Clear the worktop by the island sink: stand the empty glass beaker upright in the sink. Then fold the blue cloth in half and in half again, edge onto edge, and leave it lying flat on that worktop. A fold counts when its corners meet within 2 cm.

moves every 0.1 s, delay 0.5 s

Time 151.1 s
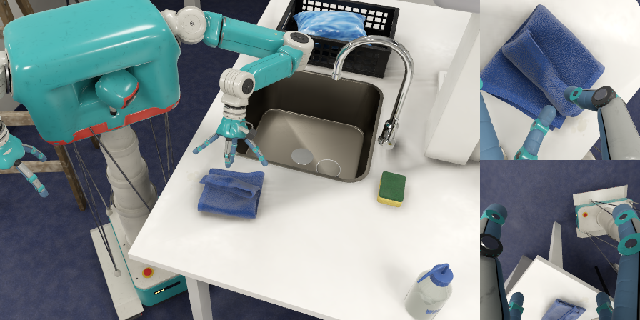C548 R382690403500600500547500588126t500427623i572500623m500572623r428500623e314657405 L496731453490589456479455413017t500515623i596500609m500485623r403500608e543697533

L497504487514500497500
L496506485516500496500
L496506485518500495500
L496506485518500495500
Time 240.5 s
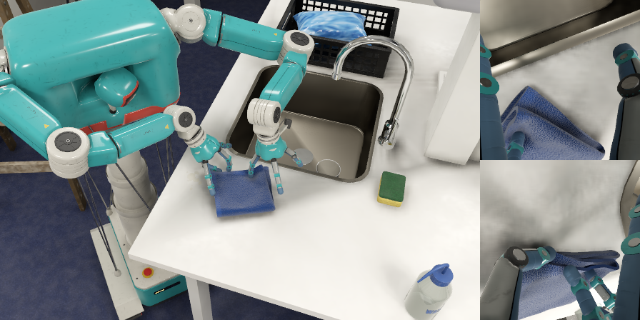C548 R490750461552584488582446482016t500485623i590500614m500514623r404500608e403695429 L528748461518598497598483512126t500573623i590500614m500429624r405500610e543695530

L508500506
L506502503
L506502502
L506502502
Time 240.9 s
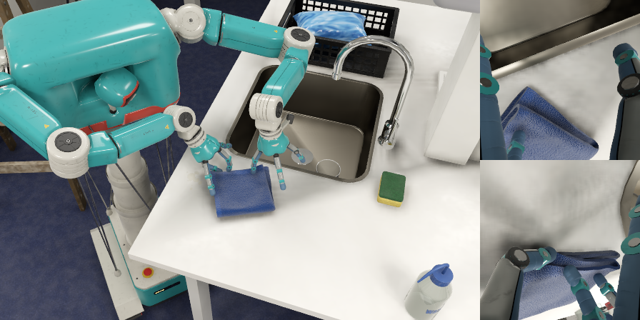C548 R491750461552584488582446482015t500486623i590500614m500514623r404500608e403695429 L529745463518598497598482512126t500573623i590500614m500431624r405500610e544693532

L506502502
L506502502
L505502502
L505502501
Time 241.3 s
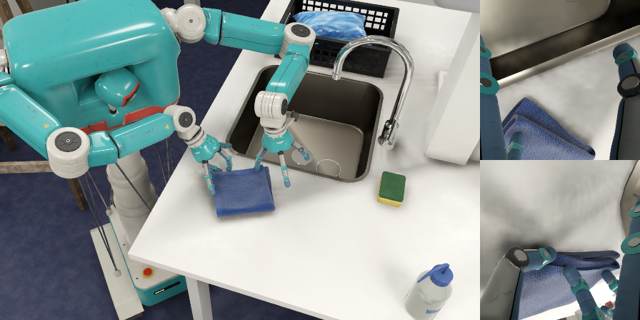C548 R491750461552584488582446482015t500486623i590500614m500514623r404500608e403695429 L533745465518598497598482512126t500573623i590500614m500428623r405500610e544692535

L505503501
L504503502
hold
hold
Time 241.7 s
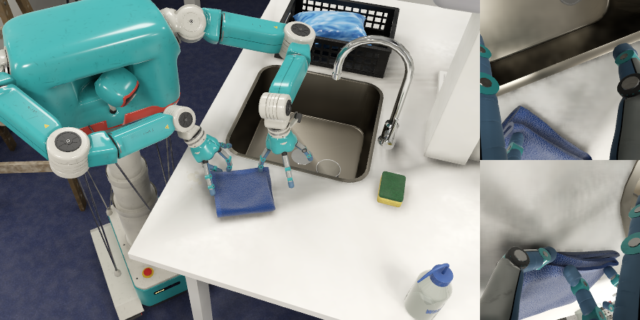C548 R491750461552584488582446482015t500486623i590500614m500514623r404500608e403695429 L536746465518598497598482512126t500573623i590500614m500427623r405500610e544692537

Rt500498500 L500494501
R500499500 L501489501
R500496501 L501484501m500503501
R500492502 L502481501m500501501
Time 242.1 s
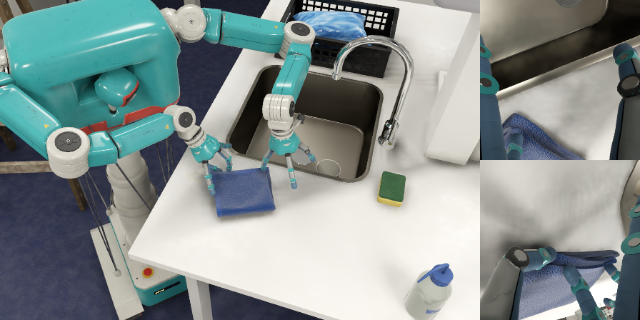C548 R491750461552584488582446482015t500486623i590500614m500514623r404500608e403695429 L538748466518598497598482512126t500573623i590500614m500426622r405500610e544692537

R499488502t500499501 L502478500
R498486502t500501500 L502479500
R491488501 L501486501
R483492501
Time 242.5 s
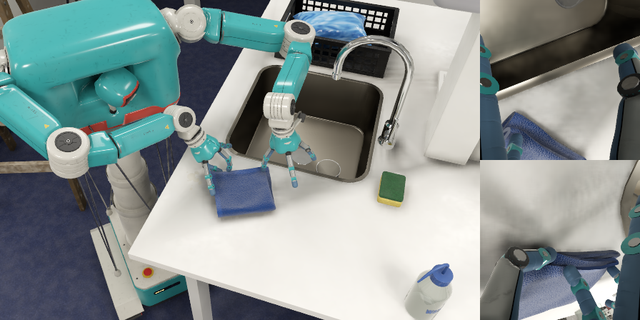C548 R491750461552584488582446482016t500485623i590500614m500514623r404500608e403695429 L538745466518598497598482513126t500573623i590500614m500427623r405500610e544690538

R476495499t500501500
R473498498
R474499499
R478499499
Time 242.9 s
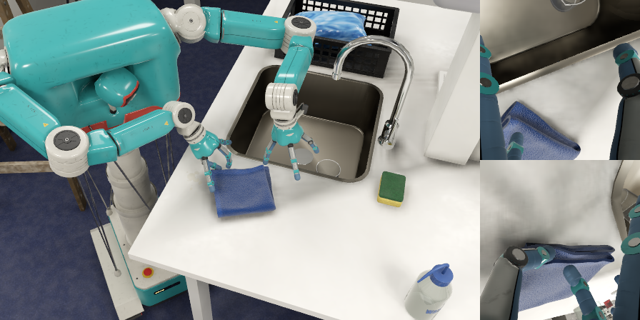C548 R490746462552584488582446482016t500485623i590500614m500514623r404500608e403692427 L539737466518598497598482512126t500573623i590500614m500427624r405500610e545687538

R487499500
hold
hold
hold
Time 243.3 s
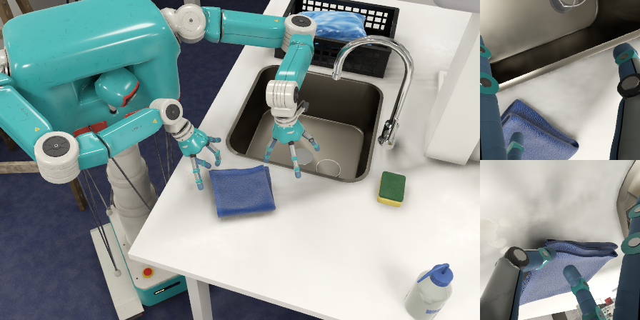C548 R480745461553584488582446482015t500486623i590500614m500514623r404500608e396693421 L539737466518598497598482512126t500573623i590500614m500427624r405500610e545687538

hold
R497489500t500496500m500504500e499491496 L499488506
R493478498t500487500m500513500 L499477511
R487469496t500480500m500521500 L498470514
